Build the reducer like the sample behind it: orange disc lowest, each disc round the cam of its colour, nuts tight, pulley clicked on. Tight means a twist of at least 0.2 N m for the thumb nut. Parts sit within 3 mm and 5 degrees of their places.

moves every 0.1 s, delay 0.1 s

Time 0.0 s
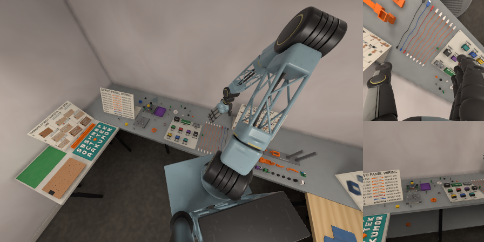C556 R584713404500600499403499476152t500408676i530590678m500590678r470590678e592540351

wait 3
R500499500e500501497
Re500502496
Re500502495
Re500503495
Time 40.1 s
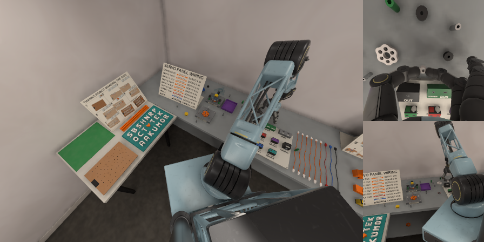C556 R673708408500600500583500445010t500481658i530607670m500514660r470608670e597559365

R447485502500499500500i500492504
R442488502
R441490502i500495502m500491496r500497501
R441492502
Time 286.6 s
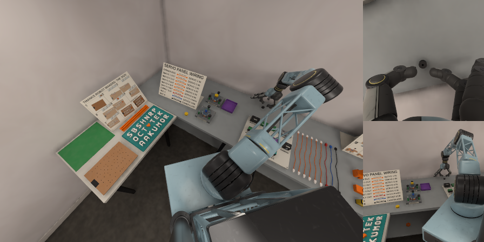C556 R690709434500600500438500578027t500473658i530622659m500524660r470623659e636585347

hold
R500499500500500500500
hold
hold
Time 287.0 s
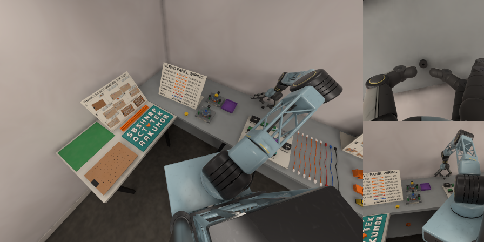C556 R690709434500600500438500578027t500473658i530622659m500524660r470623659e636585347

hold
R499506500
R499513500
R499516501e503511502
R500513501e503510502
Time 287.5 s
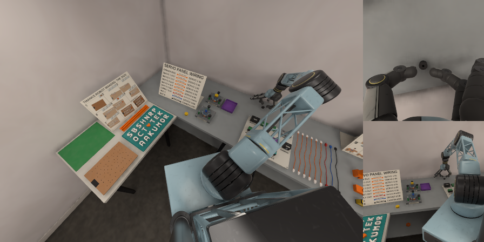C556 R690712434500600500438500578027t500473658i530622659m500524660r470623659e636588347

R500510500e502507501
R499506500e501503501
R499503499e501502502
Re500500501
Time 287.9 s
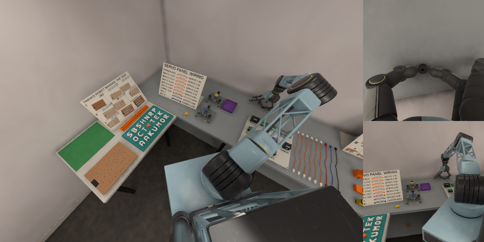C556 R690716434500600500438500578027t500473658i530622659m500524660r470623659e637590348

hold
hold
Rt500502500i500502498m500498500r500502498
Rt500505500m500495500
hold
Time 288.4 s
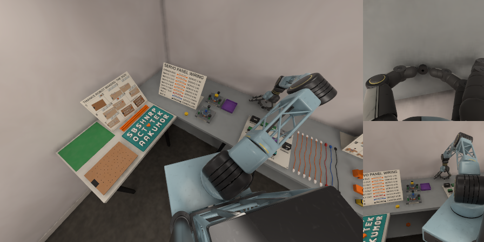C556 R690716434500600500438500578025t500474658i530622659m500523660r470622659e637589348

Rt500504500m500495500
Rt500503500m500496500
Rt500503500m500497500
Rt500500499m500497499r500502498
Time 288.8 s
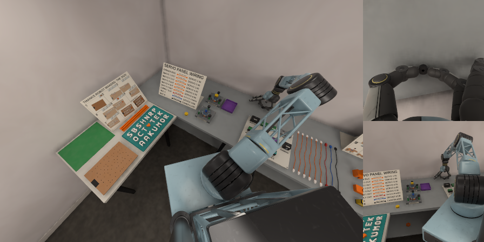C556 R690716434500600500438500578017t500478659i530621660m500519661r470622660e637589348

Rt500502498i500500499m500494497r500499500
Rt500504497i500496504m500490495r500495504
Rt500505497i500493506r500493505
R498499500t500507497i500493505m500489495r500494504
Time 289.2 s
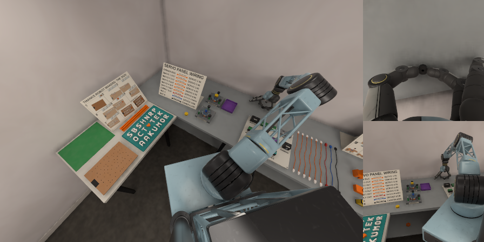C556 R690716434500600500438500578017t500477658i530617664m500518660r470613666e637589348

R491492499499497500500i500493505r500496502
R481484497499493500500i500493505
R465479495500487500500i500493504m500490495r500502498
R451480492500481500500e490459487
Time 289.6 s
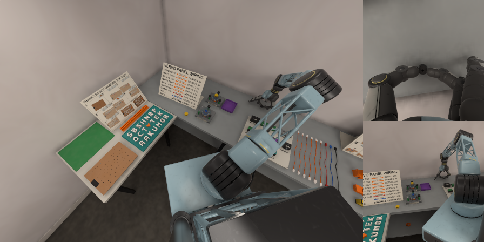C556 R681711433500600500430500571017t500478658i530608670m500518660r470604673e634580346

R442481491500478500500e487459488
R439483491500478500500i500495503r500505497e485462489
R438485491499477500500i500494503
R437486490499476501500
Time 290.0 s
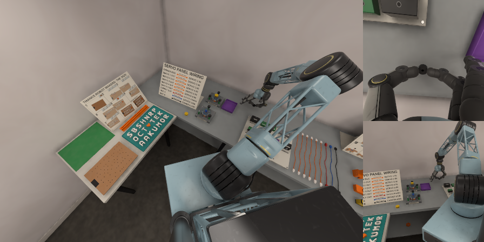C556 R655703429501600500410501543017t500478658i530601674m500518660r470605672e627562341

R437488490499477501500
R437488490499477501500i500496501
R437489491499476501500e485479495
R437490491500476501500e485481496
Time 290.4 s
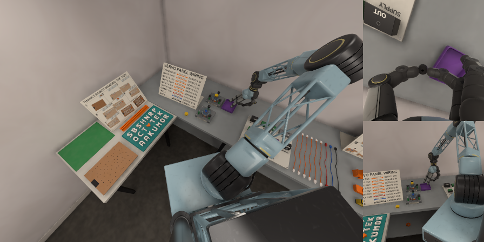C556 R628698425501600500400501508017t500478658i530596676m500518660r470607671e619550339

R437491491500477501500e484483498
R436491491499477501500e483485500
R437492491499476500500e483487502
R437493491499476500500
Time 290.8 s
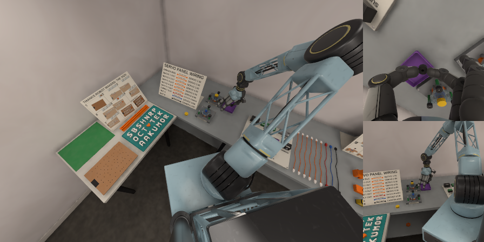C556 R603694421501600500403501477017t500478658i530595676m500518660r470608671e613544338

R437493490499477501500
R437494490499477501500
R437495491500476501500
R436496491500476501500
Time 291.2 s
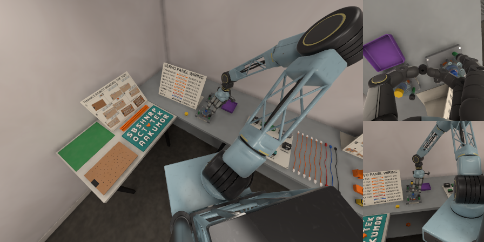C556 R572691416501600501420501440017t500478658i530595676m500518660r470608671e602538341

R437498490499477500500e483499513
R438500491499477500500
R445505492500479501500
R456509493500484501500
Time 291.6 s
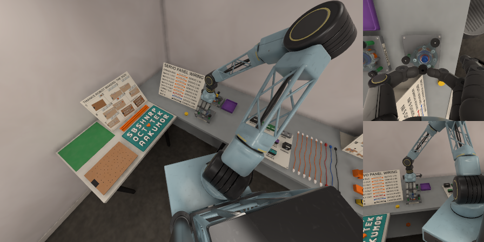C556 R546692412501600500445501416017t500478658i530595676m500518660r470608671e593538348

R474513496500491501500
R489515499500496501500
R498510499
hold
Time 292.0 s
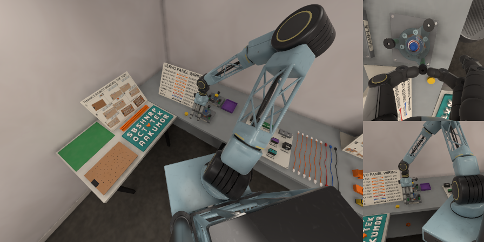C556 R538697411500600500453500412017t500478658i530595676m500518660r470608671e590541353

hold
hold
hold
R500500501
R500502502
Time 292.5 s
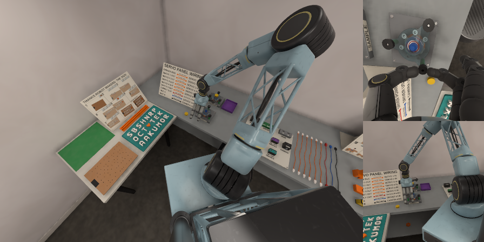C556 R539697411500600501453500412017t500478658i530595676m500518660r470608671e590541353

R500504502
R499505501
R499504500
R500504500
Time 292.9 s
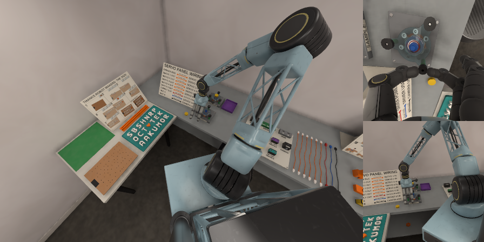C556 R539699412500600500453500412017t500478658i530595676m500518660r470608671e590543355

hold
hold
hold
R500501500
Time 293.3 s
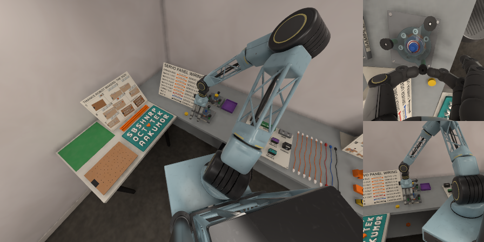C556 R539700412500600500453500412017t500478658i530595676m500518660r470608671e590543355

R500503500
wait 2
Rt500505497m500492496
R500501500t500502499m500497499
Rt500499500m500501500
hold
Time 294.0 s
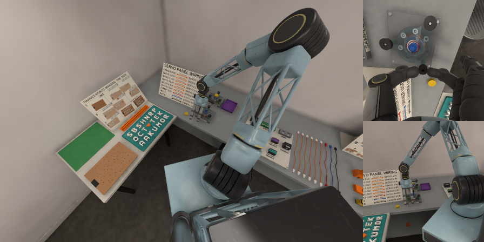C556 R539700412500600501453500412017t500478658i530595676m500518660r470608671e590543355

Rt500498500
Rt500498500m500502500
Rt500496500i500502499m500504500r500501499
Ri500507497m500505500r500504497
Rt500498500i500518491r500510492
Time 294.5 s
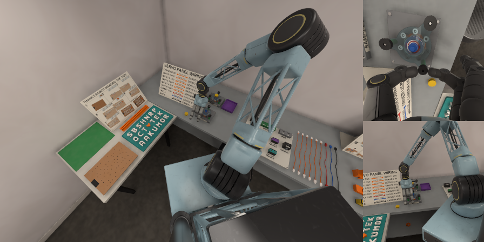C556 R539700412500600500453500412024t500474658i530598675m500522660r470606671e590543355

Ri500520488r500511492
Ri500516489
Ri500512491r500514489
Rt500501500i500508493r500511491
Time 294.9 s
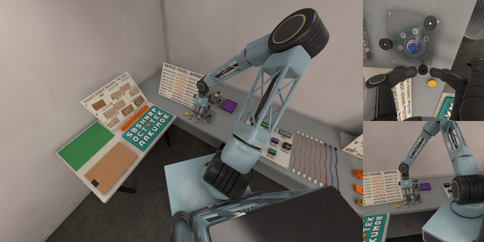C556 R539700412500600500453500412027t500473658i530619662m500524660r470616665e590543355

R503503498i500505496
R507505496r500504496
R508506496i500501499r500502498
R508505498r500502498
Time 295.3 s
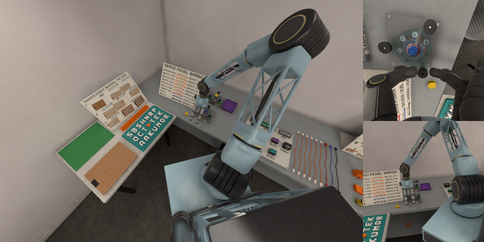C556 R541702411500600500453500412026t500474658i530624657m500524660r470622660e591544355

R509504506i500501499r500504496
R508501513i500504496
R499500508i500504496
R489499500r500504496e496502504
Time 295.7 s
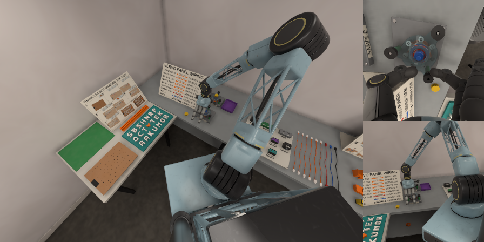C556 R543703413500600500453500412028t500474658i530622659m500526661r470622659e592546356

R484499501m500497499
R484500507i500504496m500496499
R488500513
R492500513m500495498
